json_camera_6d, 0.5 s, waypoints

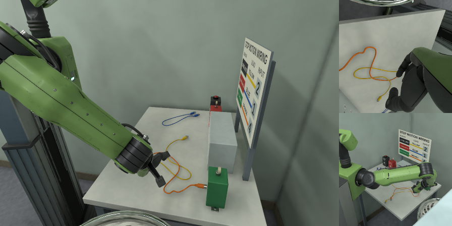R -26 155 611, 58 -5 81, -63 60 48, 15, tips 18 25 106, 18 68 108, 6 44 74, -10 40 66. Base. Camera 1406, -2 -89 -45
{"arm": {"position": [-0.026, 0.155, 0.611], "rotation": [0.514, 0.796, -0.321, -0.634, 0.604, 0.483], "gripper": 0.015, "thumb": [0.018, 0.025, 0.106], "index": [0.018, 0.068, 0.108], "middle": [0.006, 0.044, 0.074], "ring": [-0.010, 0.040, 0.066]}, "base": [0.000, 0.000, 0.000]}

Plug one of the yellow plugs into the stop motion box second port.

{"arm": {"position": [-0.063, 0.154, 0.634], "rotation": [-0.019, 0.971, -0.237, -0.806, 0.125, 0.578], "gripper": 0.016, "thumb": [0.018, 0.025, 0.106], "index": [0.018, 0.068, 0.108], "middle": [0.006, 0.044, 0.074], "ring": [-0.010, 0.040, 0.066]}, "base": [0.000, 0.000, 0.000]}
